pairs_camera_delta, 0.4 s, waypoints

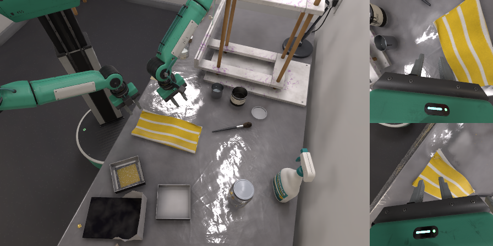R -222 -61 1031, 25 51 82, 80 -58 12, 35. L -18 -95 1011, 36 48 80, -77 64 -3, 35. Camera 948, -1 -52 -86

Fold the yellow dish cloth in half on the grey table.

R: position x=-16 y=+30 z=-17 rotation rx=+15.8 ry=+7.8 rz=+18.4 | L: position x=-63 y=-26 z=+8 rotation rx=+6.8 ry=+4.3 rz=+21.8
